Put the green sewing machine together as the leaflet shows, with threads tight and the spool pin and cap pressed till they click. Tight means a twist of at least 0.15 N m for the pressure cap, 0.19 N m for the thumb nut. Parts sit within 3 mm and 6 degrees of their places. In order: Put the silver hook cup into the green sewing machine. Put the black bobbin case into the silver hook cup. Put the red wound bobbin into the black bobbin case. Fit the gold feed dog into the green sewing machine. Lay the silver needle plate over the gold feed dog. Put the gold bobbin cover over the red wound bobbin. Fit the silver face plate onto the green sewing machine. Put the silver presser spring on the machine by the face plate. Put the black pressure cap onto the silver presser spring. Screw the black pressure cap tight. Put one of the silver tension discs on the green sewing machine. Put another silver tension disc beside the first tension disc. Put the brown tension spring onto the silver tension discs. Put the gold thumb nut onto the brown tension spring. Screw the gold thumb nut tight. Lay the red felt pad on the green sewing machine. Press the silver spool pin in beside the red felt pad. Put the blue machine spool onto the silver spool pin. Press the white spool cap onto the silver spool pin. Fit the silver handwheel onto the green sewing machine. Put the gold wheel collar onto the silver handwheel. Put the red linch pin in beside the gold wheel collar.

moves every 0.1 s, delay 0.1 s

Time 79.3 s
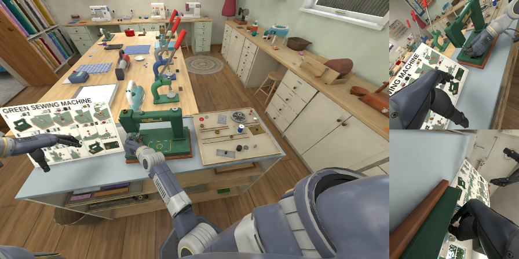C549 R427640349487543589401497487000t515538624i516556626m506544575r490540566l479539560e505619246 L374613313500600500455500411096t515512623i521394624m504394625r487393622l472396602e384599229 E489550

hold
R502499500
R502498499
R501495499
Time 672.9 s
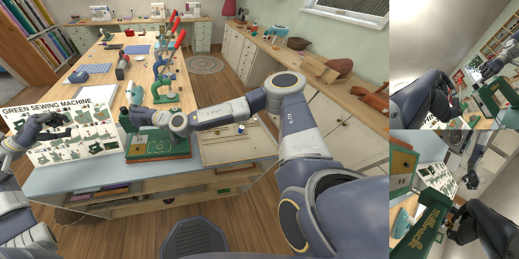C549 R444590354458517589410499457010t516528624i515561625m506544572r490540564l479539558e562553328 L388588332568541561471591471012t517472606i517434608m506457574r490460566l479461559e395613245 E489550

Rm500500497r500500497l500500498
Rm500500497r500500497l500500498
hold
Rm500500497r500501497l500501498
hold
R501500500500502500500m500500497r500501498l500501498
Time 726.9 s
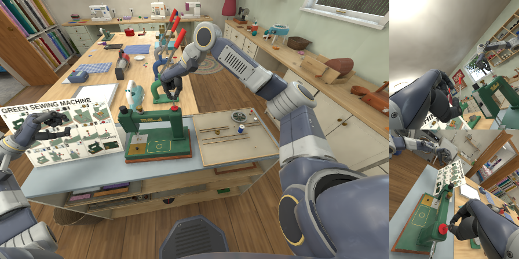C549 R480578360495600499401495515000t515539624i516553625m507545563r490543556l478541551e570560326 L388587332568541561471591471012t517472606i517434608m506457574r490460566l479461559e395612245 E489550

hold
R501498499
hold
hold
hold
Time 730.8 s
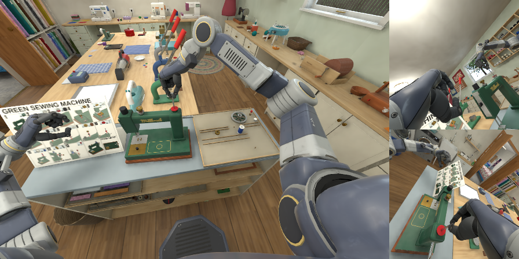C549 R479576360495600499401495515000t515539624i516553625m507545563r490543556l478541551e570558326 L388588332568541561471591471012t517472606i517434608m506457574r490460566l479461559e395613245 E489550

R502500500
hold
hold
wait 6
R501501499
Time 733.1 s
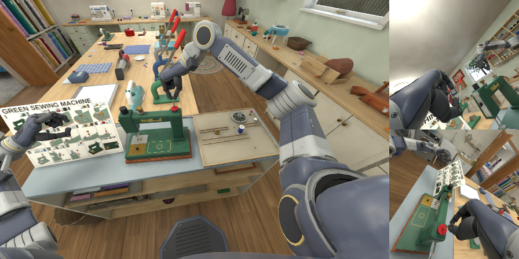C549 R479578360495600499401495515000t515539624i516553625m507545563r490543556l478541551e570559326 L388588332568541561471591471012t517472606i517434608m506457574r490460566l479461559e395613245 E489550

R501504498
R501504499
R501504499
R501505499
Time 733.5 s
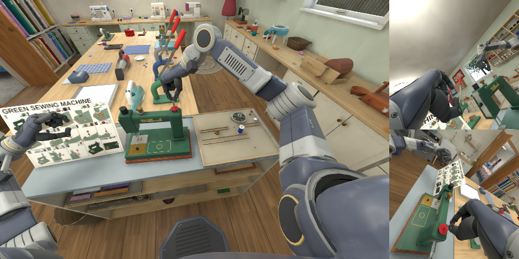C549 R479579360495600499401495515000t515539624i516553625m507545563r490543556l478541551e571560326 L388588332568541561471591471012t517472606i517434608m506457574r490460566l479461559e395613245 E489550

R501506499
R501506499
R501507499
hold
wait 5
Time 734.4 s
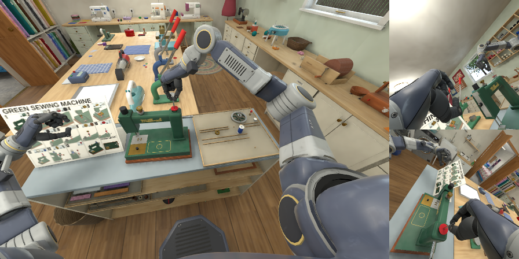C549 R479580360494600500401494515000t515539624i516553625m507545563r490543556l478541551e571561326 L388588332568541561471591471012t517472606i517434608m506457574r490460566l479461559e395613246 E489550

hold
R500504499
R500502499
R501501499
R501500498
R501499499
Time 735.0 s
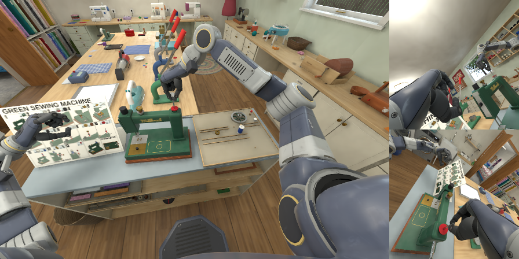C549 R479579360495600499401495515000t515539624i516553625m507545563r490543556l478541551e570560326 L388588332568541561471591471012t517472606i517434608m506457574r490460566l479461559e395612245 E489550

hold
R501499499t506529486
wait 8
R501500499t503515494i503485493
R501501499t500499500i500499500
Rt500499500i500502500
R501501499t500498500i499503500
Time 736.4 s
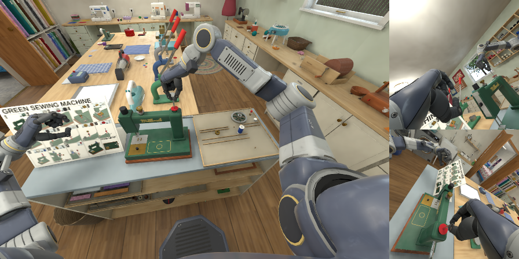C549 R479579360495600499401495515000t515537624i517554626m507545563r490543556l478541551e570560326 L388588332568541561471591471012t517472606i517434608m506457574r490460566l479461559e395613245 E489550

Rt500497500i499504500
Rt500493500i498508500m500500502r500499502l500499501
Rt500485500i499515500m500499505r500497503l501497503
R502498499t500488500m500499504r500499505l500498505
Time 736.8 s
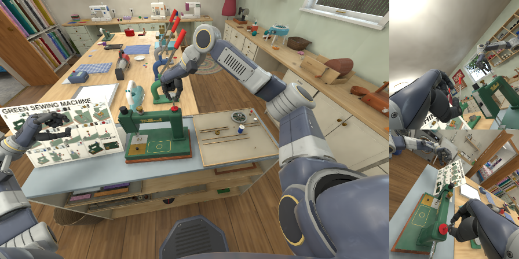C549 R479580360495600499401495515005t515532624i516560625m507545564r490542557l478541552e570561326 L388588332568541561471591471012t517472606i517434608m506457574r490460566l479461559e395613245 E489550

R502493499m500499507r500499503
R502487499t500498500r500500502l500500502e499490500 Le500500501
R502480498m500500506r500500502l501500502
R507478499m500500502r500500502
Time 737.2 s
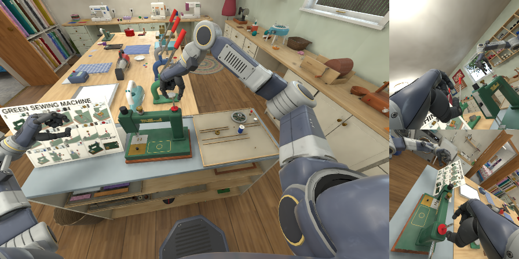C549 R480576360495600499401495515020t515522624i515571625m507543572r490541561l478539556e570557326 L388588332568541561471591471012t517472606i517434608m506457574r490460566l479461559e395613245 E489550

R518483501500498500500m499500502r500500502
R530491503500495499500r500500502l500500502
R541498505500494498500r500500502e519500494
R547503507500493498500r500500502
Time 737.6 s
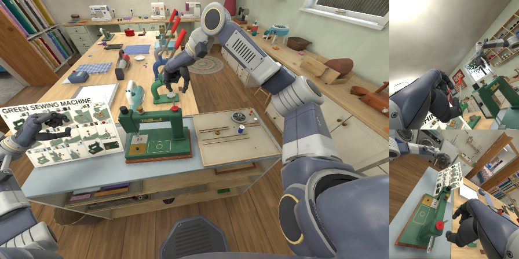C549 R489570361496600499401496511020t515522624i515571625m506543574r490541564l479539558e576556324 L388588332568541561471591471012t517472606i517434608m506457574r490460566l479461559e396612245 E489550

R549504507501492498500l500500501
R547506507501493498500r500499501
R544511506500495498500r500499501e518507492
R541517506500497499500e519510490
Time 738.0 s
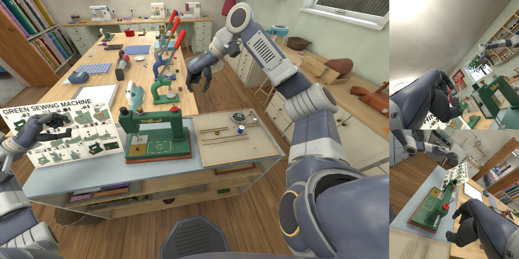C549 R509573365499600500400499500020t515522624i515571625m506543574r490540565l479539559e585560320 L388589332568541561471591471012t517472606i517434608m506457574r490460566l479461559e395613245 E489550

R540523506e519515489
R539527506e518515489
R539528506500500499500
R539528505
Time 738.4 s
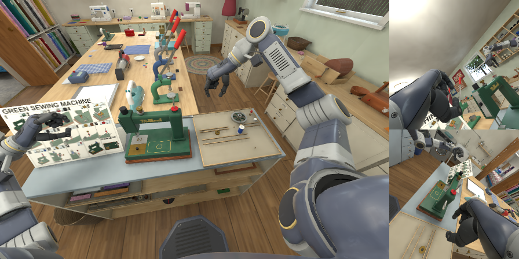C549 R524581367499600500400499498020t515522624i515571625m506543574r490540566l479539559e592564316 L388588332568541561471591471012t517472606i517434608m506457574r490460566l479461559e395613245 E489550

R539528504
R539528504
R538528506e510511489
R538529507e508509491
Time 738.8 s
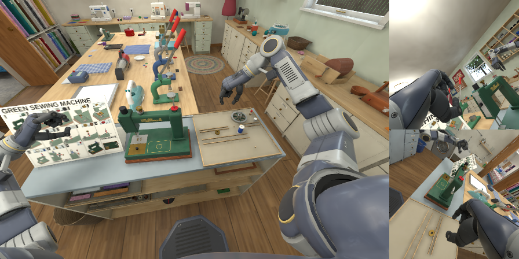C549 R543595370500600500400500498020t515522624i515571625m506543574r490540566l479539559e599573309 L388588332568541561471591471012t517472606i517434608m506457574r490460566l479461559e395612245 E489550

R539530506e506509492
R537531505e504510493
R534532503e503510494
R528534501e501511495
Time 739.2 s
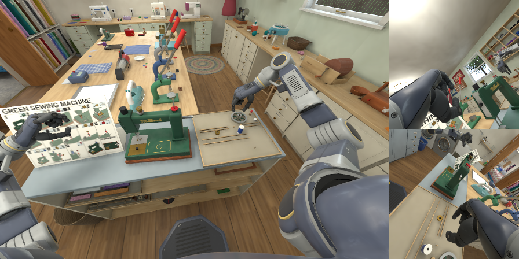C549 R558608373500600500400500499020t515522624i515571625m506543574r490540566l479539559e601576306 L388588332568541561471591471012t517472606i517434608m506457574r490460566l479461559e395613245 E489550

R520533502e499511497
R513531502
R509526502
R507518501
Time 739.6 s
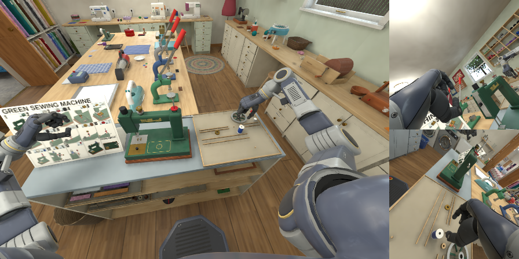C549 R567622374500600500400500498020t515522624i515571625m506543574r490540566l479539559e601581304 L388588332568541561471591471012t517472606i517434608m506457574r490460566l479461559e395613245 E489550

R505512500
R504506499
R502502499
hold
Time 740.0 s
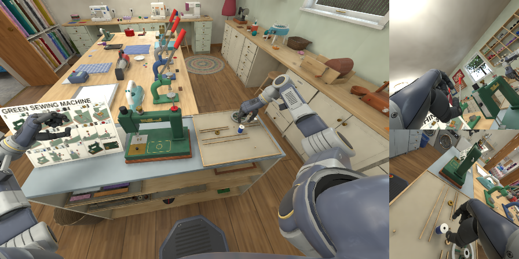C549 R570628375500600500400500498020t515522624i515571625m506543574r490540566l479539559e600584303 L388588332568541561471591471012t517472606i517434608m506457574r490460566l479461559e395612245 E489550

hold
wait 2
R499499499
hold
R499499499
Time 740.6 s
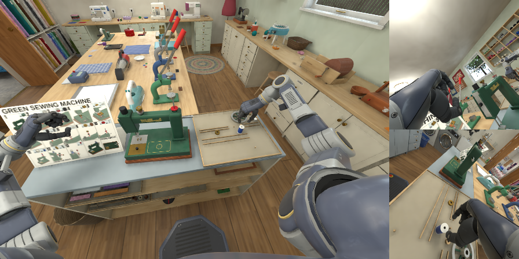C549 R570629375500600500400500498020t515522624i515571625m506543574r490540566l479539559e600584304 L388588332568541561471591471012t517472606i517434608m506457574r490460566l479461559e395612245 E489550

hold
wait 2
Rt500498501i500504501m500500503
Rt500489502i501513502m500500516
Rt500477501i505525501m499517538
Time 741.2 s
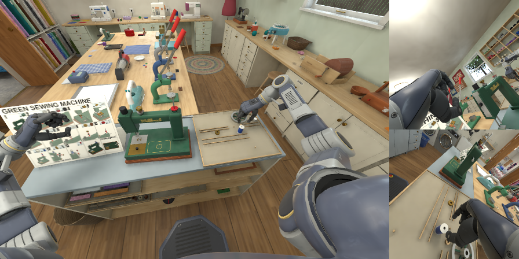C549 R570629375500600500400500498022t515521625i515574626m506543576r490540566l479539559e600584304 L388588332568541561471591471012t517472606i517434608m506457574r490460566l479461559e395612245 E489550

Rt500471498i507528498m498549546
Rt500476497i506521497m501560533
Ri504510497m502541513
Rm502523501
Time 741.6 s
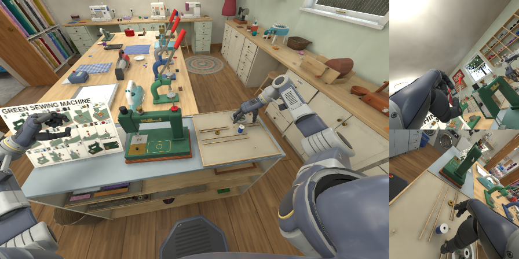C549 R570629375500600500400500498093t515491624i522605625m505593626r490540566l479539559e600584304 L388588332568541561471591471012t517472606i517434608m506457574r490460566l479461559e395612245 E489550

hold
hold
hold
R501502499t500512502i501494500m500491500
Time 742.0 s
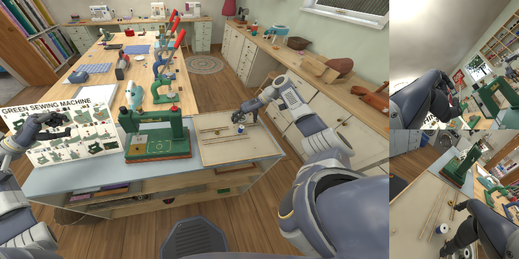C549 R570629375500600500400500498096t515488623i523601626m506607625r490540566l479539559e600584304 L388588332568541561471591471012t517472606i517434608m506457574r490460566l479461559e395612245 E489550

R501505499t500516502i501491500m500488500
R501508498t500514501m500488500
R501509498t500509500i500492499m500488500
R501512499t500508500i500490500m500488500
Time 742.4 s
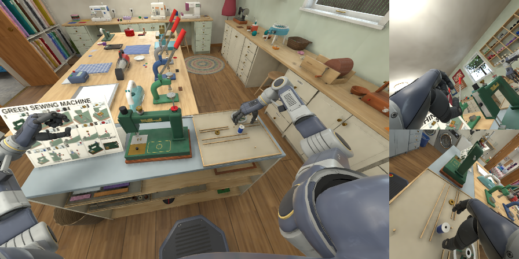C549 R570632375500600500400500499073t515504625i524591626m506592625r490540566l479539559e600585303 L388588332568541561471591471012t517472606i517434608m506457574r490460566l479461559e395612245 E489550

R500514499t500510500i500489500m500488500
R500514498t500506500i500494500m500493500
R501514498t501509499i499496500m500496499r500500499l500500499
R501512499t500499500i500497500m500497500r500500501l501500500
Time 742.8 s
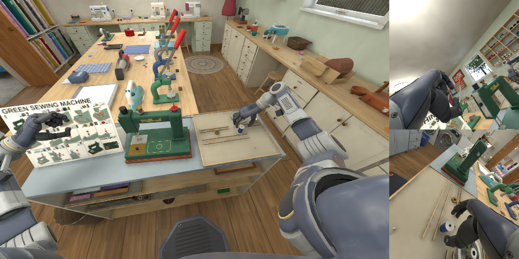C549 R570638375500600500400500498054t515512625i524581626m506581625r490540566l479539559e599587303 L388588332568541561471591471012t517472606i517434608m506457574r490460566l479461559e395612245 E489550

R500509500t500502500i500496500m500496500
R499506500t500511498i500493499m500493499r500500499l500501500e498498503
R499504499t502527494i499487498m500488497r500500497l500500498
R500502499t500504500i500498500m500498500r500500499l499500500
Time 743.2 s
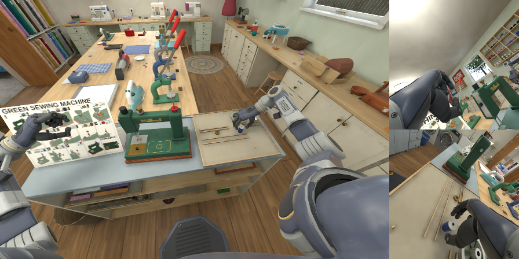C549 R570642375500600500400500498033t516525623i523573625m506573624r490540565l479539559e598588303 L388588332568541561471591471012t517472606i517434608m506457574r490460566l479461559e395613245 E489550

Rt499491501i500504500m500504501r500500501l500500501
Rt499483503i501508501m500507502
Rt500491501i500504501
Rt500497500i500501500
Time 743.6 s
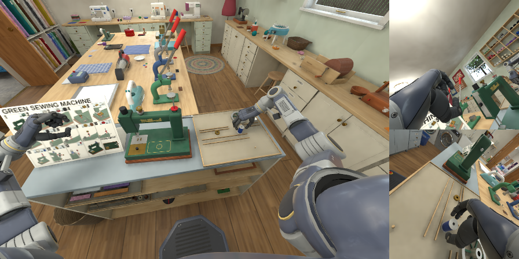C549 R570642375500600500400500498045t515517624i524577625m506577625r490540566l479539560e598588303 L388588332568541561471591471012t517472606i517434608m506457574r490460566l479461559e395613245 E489550

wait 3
Rt500505500i500496500m500496500
Rm500495500
Rt500505500i500496500m500495500
Rt500504500i500496500m500495500
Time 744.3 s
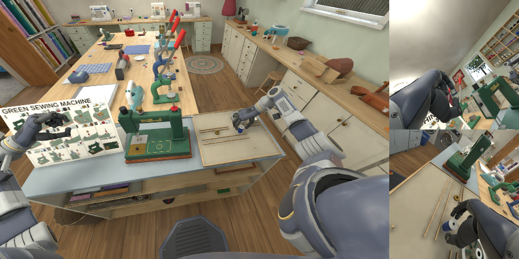C549 R570642375500600500400500498040t515519624i524574625m506574625r490540566l479539560e598588303 L388588332568541561471591471012t517472606i517434608m506457574r490460566l479461559e395613245 E489550

Rt500504500i500496500m500495500
Rt500504500i500496500m500495500
Rt500504500i500496500m500495500
Rt500504500i500496500m500495500
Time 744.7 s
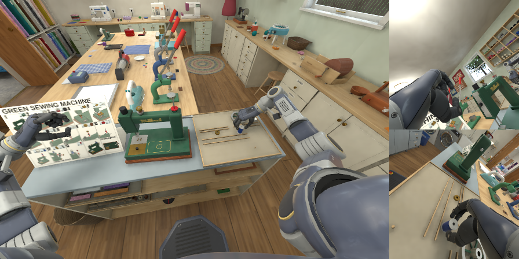C549 R570642375500600500400500498029t515524624i524569625m506568625r490540566l479539560e598588303 L388588332568541561471591471012t517472606i517434608m506457574r490460566l479461559e395613245 E489550

Rt500504500i500496500m500495500
Rt500504500i500496500m500495500
Rt500499500i500496500m500500499
Rt500502499i500501500m500498499
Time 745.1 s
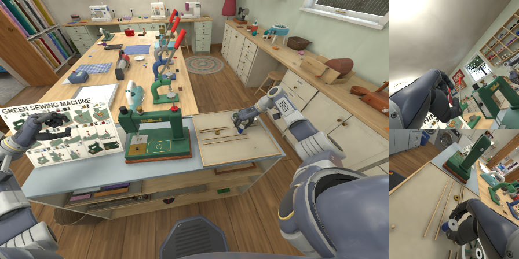C549 R570642375500600500400500498023t515526625i524565625m506564626r490540566l479539560e598588303 L388588332568541561471591471012t517472606i517434608m506457574r490460566l479461559e395613245 E489550

Rt500507498i500499499m500497498r500500499l500500499
Rt501512498i500498499m500495499r500500497l500500497
Rt500508499l501500497
Rr500500497
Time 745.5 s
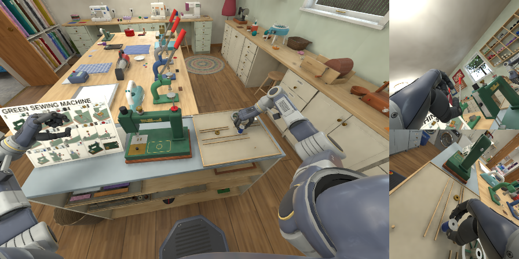C549 R570642375500600500400500498022t515528624i524565625m506564625r490540564l479539558e598588303 L388588332568541561471591471012t517472606i517434608m506457574r490460566l479461559e395613245 E489550

Ri499496499r500500497l501501498
Rt500508498l500500498
Rr500500497l500500498
R501499499r500500497l500500498
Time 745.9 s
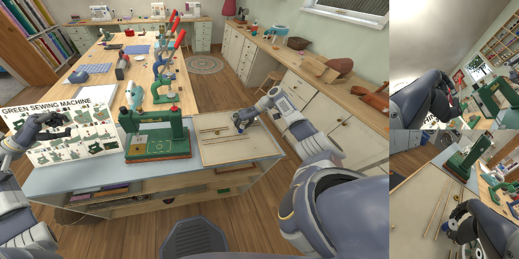C549 R570642375500600500400500498021t515527624i524565625m506563626r490540560l479540555e598588303 L388588332568541561471591471012t517472606i517434608m506457574r490460566l479461559e395613245 E489550

R501495499l500501498
R501490499t501509498m500495498r500501498l500501498
R500483499l500501498
R498476500r499501499
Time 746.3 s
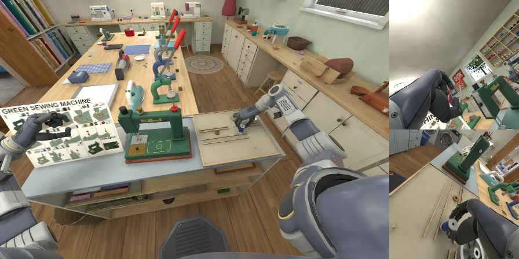C549 R570638375500600500400500498021t515528624i524565625m507563626r491541558l479541552e599587303 L388588332568541561471591471012t517472606i517434608m506457574r490460566l479461559e395613245 E489550

R496468499r499501499l500501499
R493463497l500501499
R486461495r500501499e505485502
R479461493t500510497i499496499r500501499
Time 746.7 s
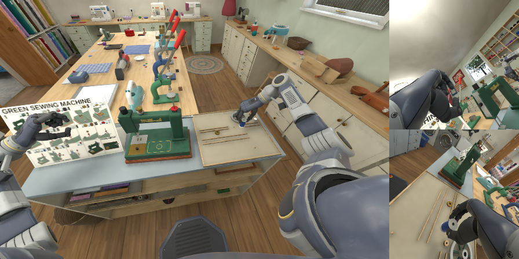C549 R566623375500600500400500499021t516528624i524565625m507563626r490541557l478542551e601582304 L388588332568541561471591471012t517472606i517434608m506457574r490460566l479461559e395613245 E489550

R475461493r500502499
R473460494
R471461494
R470461494e495482510
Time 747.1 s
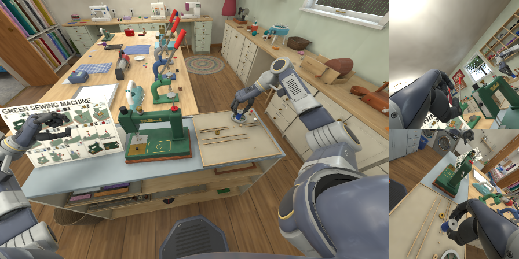C549 R555606372500600500400500499021t515528624i523565625m507563626r490543556l478542551e600577306 L388588332568541561471591471012t517472606i517434608m506457574r490460566l479461559e395613245 E489550

R470463494e494481511
R471464494e492483511
R472464494e489483513
R473464495e488480513
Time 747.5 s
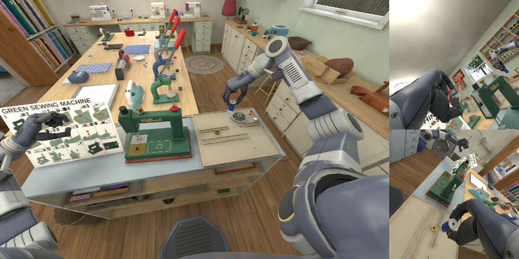C549 R542589370500600500400500498021t515528624i523565625m507563626r490543556l478542551e598568311 L388588332568541561471591471012t517472606i517434608m506457574r490460566l479461559e395612245 E489550

R473464495e486480513
R471464494e485480512
R467470493e483482513
R463477493e480486513
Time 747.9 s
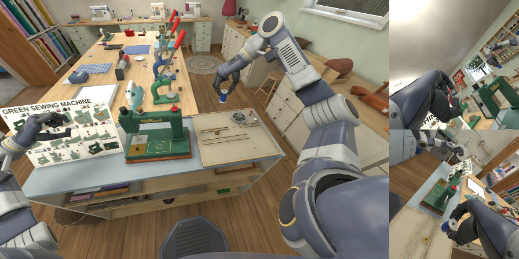C549 R528575368500600500400500498021t515528624i523565625m507563626r490543556l478542551e591560316 L388588332568541561471591471012t517472606i517434608m506457574r490460566l479461559e395613245 E489550

R459480494e477487513
R457480494e475485513 Le500498500
R456480492e474484512
R456482490e473485511
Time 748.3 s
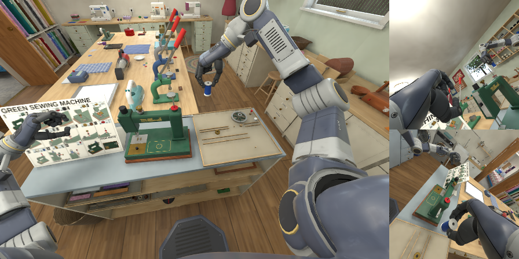C549 R509566366500600500400500498021t515528624i523565625m507563626r490543556l478542551e581553321 L388588332568541561471591471012t517472606i517434608m506457574r490460566l479461559e395612245 E489550

R457488490e472490510
R459493490e473493508
R462500492e475497507
R466505494e478500506
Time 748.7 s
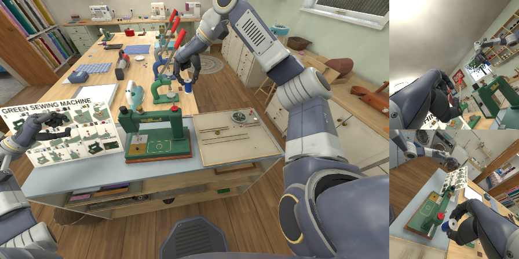C549 R493562362501600500400501498021t515528624i523565625m507563626r490543556l478542551e572549325 L388588332568541561471591471012t517472606i517434608m506457574r490460566l479461559e395612245 E489550

R472505495
R479504495
R488502496
R494501497
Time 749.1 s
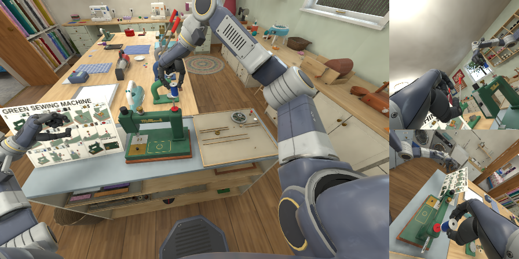C549 R481565361501600500400501498021t515528624i523565625m507563626r490543556l478542551e564550327 L388589332568541561471591471012t517472606i517434608m506457574r490460566l479461559e395613245 E489550

R498500498
hold
hold
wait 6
R503500499
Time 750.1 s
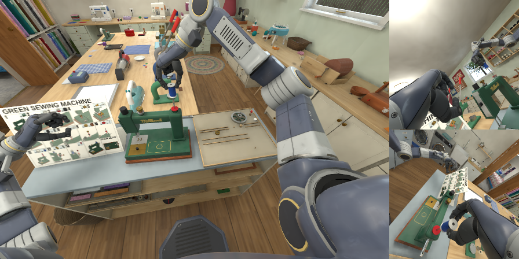C549 R480566360500600500400500498021t515528624i523565625m507563626r490543556l478542551e563550327 L388589332568541561471591471012t517472606i517434608m506457574r490460566l479461559e395613245 E489550

hold
hold
hold
R501499498500500501500
R500499497
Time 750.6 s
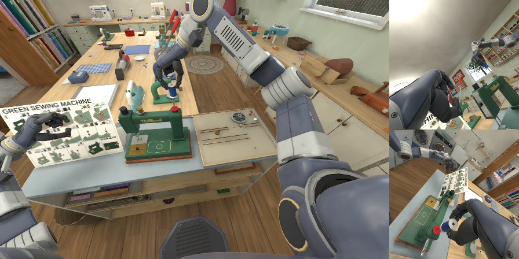C549 R480566360500600500400500498021t515528624i523565625m507563626r490543556l478542551e563550327 L388589332568541561471591471012t517472606i517434608m506457574r490460566l479461559e395613245 E489550

R500499496500500501500
hold
R501499498500500501500
hold
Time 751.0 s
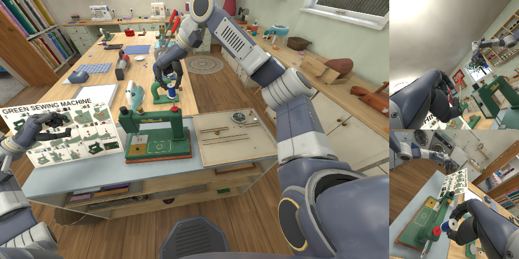C549 R479566360499600500400499498021t515528624i523565625m507563626r490543556l478542551e564551327 L388589332568541561471591471012t517472606i517434608m506457574r490460566l479461559e395613245 E489550

Rt501509498m499494498
hold
hold
hold
